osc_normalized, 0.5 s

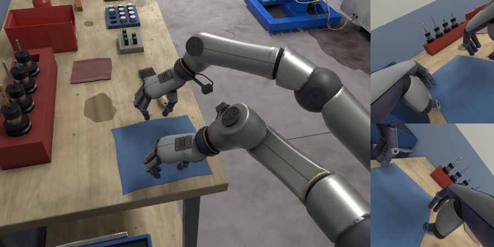R 695 -447 955, 18 -7 -98, 88 46 13, 38, tips 17 25 136, 25 79 138, 5 79 138, -14 80 134. L 612 -270 953, 19 -15 -97, -96 -23 -15, 38, tips 17 -24 137, 25 -78 138, 5 -79 137, -14 -80 134. Camera 475 243 1607, 14 -71 -69, -98 -20 1

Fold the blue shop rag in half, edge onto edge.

[0.047, -0.006, -0.098, 0.000, 0.000, 0.000, 0.28, 0.000, 0.000, 0.000, 0.000, 0.000, 0.000, 0.000, 0.000, 0.000, 0.000, 0.000, 0.000, 0.042, -0.021, -0.103, 0.000, 0.000, 0.000, 0.28, 0.000, 0.000, 0.000, 0.000, 0.000, 0.000, 0.000, 0.000, 0.000, 0.000, 0.000, 0.000]
